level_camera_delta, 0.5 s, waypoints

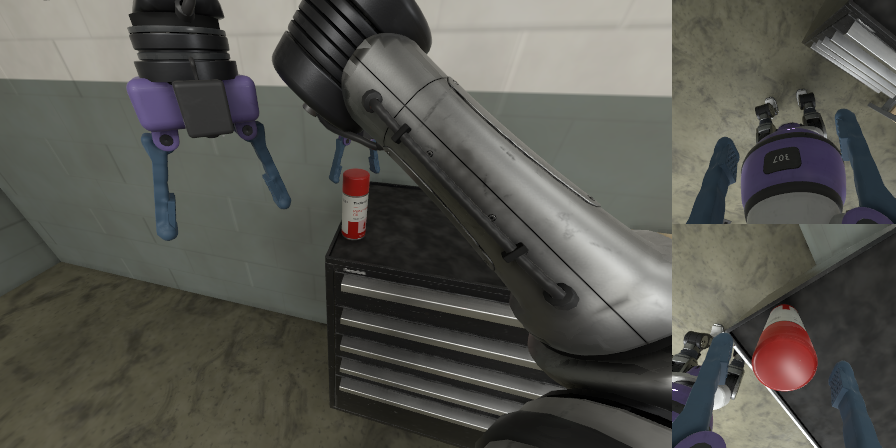R 46 226 558, 0 100 0, 86 0 50, 100. L -114 134 229, 0 100 0, 86 0 51, 100. Camera 403, 0 56 83, 100 0 0

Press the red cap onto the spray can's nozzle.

R509418471500500500500 L500500500
